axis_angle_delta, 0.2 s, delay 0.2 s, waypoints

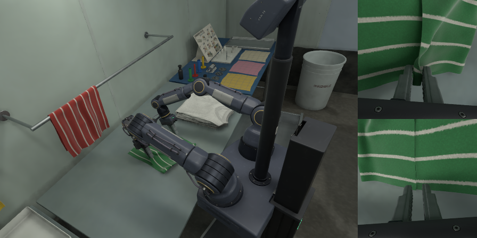R 559 -86 864, -45 -3 -89, 89 6 -45, 14. L 544 142 864, -45 -3 -89, -89 -6 45, 14. Base. Camera -217 599 1772, 57 -54 -61, -74 -66 -11

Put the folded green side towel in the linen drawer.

right position: -1.4 0.3 3.1; rotation: 0.05 -1.00 -0.04 13.1
left position: -1.2 -0.4 3.1; rotation: 0.03 -1.00 0.00 13.0
base: 0.1 0.0 0.0
